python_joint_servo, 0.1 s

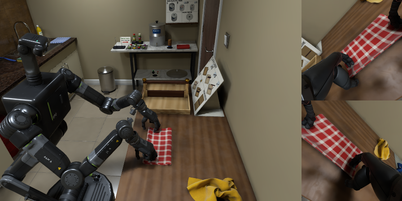R joints 46 11 -28 95 18 -97 24, 556 -116 24, -12 -1 -99, 99 11 -12, 48, tips 15 15 124, 24 78 125, 7 78 125, -10 40 66, -21 39 59. L joints 46 11 -28 94 17 -97 24, 557 112 22, -12 2 -99, -99 11 12, 48, tips 14 -15 124, 24 -78 125, 6 -78 125, -10 -40 66, -21 -39 59. Torso joints 247. Base. Camera 694 -838 833, -11 84 -54, 99 10 -4
right.servo_j([0.795, 0.200, -0.483, 1.655, 0.316, -1.702, 0.412])
right.gripper.move(0.048)
right.move_thumb(0.015, 0.015, 0.124)
right.move_index(0.024, 0.078, 0.125)
right.move_middle(0.007, 0.078, 0.125)
right.move_ring(-0.010, 0.040, 0.066)
right.move_little(-0.021, 0.039, 0.059)
left.servo_j([0.795, 0.191, -0.493, 1.649, 0.303, -1.697, 0.417])
left.gripper.move(0.048)
left.move_thumb(0.014, -0.015, 0.124)
left.move_index(0.024, -0.078, 0.125)
left.move_middle(0.006, -0.078, 0.125)
left.move_ring(-0.010, -0.040, 0.066)
left.move_little(-0.021, -0.039, 0.059)
torso.move(0.247)
base.move(0.000, 0.000, 0.000)

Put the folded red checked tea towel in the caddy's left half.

right.servo_j([0.791, 0.201, -0.483, 1.653, 0.315, -1.696, 0.410])
right.move_thumb(0.015, 0.016, 0.124)
right.move_ring(-0.010, 0.041, 0.066)
right.move_little(-0.021, 0.039, 0.060)
left.servo_j([0.793, 0.191, -0.489, 1.644, 0.309, -1.696, 0.416])
left.move_thumb(0.015, -0.016, 0.124)
left.move_index(0.024, -0.079, 0.125)
left.move_middle(0.006, -0.079, 0.125)
left.move_ring(-0.009, -0.040, 0.065)
left.move_little(-0.020, -0.039, 0.059)
